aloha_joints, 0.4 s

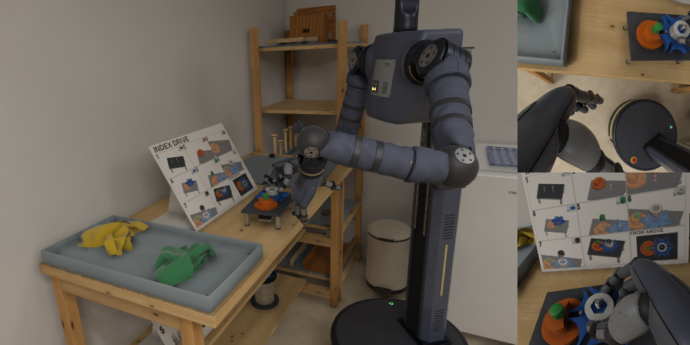R joints 7 13 -51 111 -35 -76 122, 487 -26 943, 56 45 -69, 63 -78 1, 28, tips 15 17 125, 15 74 125, 6 45 63, -10 43 56, -22 42 51. L joints 25 45 -20 96 78 -101 25, 425 264 999, -68 -35 -64, -73 27 63, 96, tips 15 12 123, 21 -106 124, 4 -106 125, -13 -107 122, -28 -104 102. Torso joints 826. Base. Camera 749 1161 1375, -17 -94 -30, -98 19 -5
[0.437, 0.789, -0.342, 1.669, 1.359, -1.755, 0.442, 1.00, 0.015, 0.012, 0.123, 0.021, -0.106, 0.124, 0.004, -0.106, 0.125, -0.013, -0.107, 0.122, -0.028, -0.104, 0.102, 0.130, 0.233, -0.897, 1.937, -0.612, -1.335, 2.122, 0.29, 0.015, 0.017, 0.125, 0.015, 0.074, 0.125, 0.006, 0.045, 0.063, -0.010, 0.043, 0.056, -0.022, 0.042, 0.051, 0.826, 0.000, 0.000, 0.000]

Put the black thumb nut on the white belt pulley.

[0.439, 0.789, -0.342, 1.670, 1.359, -1.756, 0.444, 1.00, 0.015, 0.012, 0.123, 0.021, -0.106, 0.124, 0.004, -0.106, 0.125, -0.013, -0.107, 0.122, -0.028, -0.104, 0.102, 0.158, 0.228, -0.880, 2.037, -0.571, -1.427, 2.043, 0.38, 0.015, 0.011, 0.125, 0.015, 0.081, 0.125, 0.006, 0.045, 0.070, -0.010, 0.041, 0.061, -0.021, 0.039, 0.057, 0.826, 0.000, 0.000, 0.000]
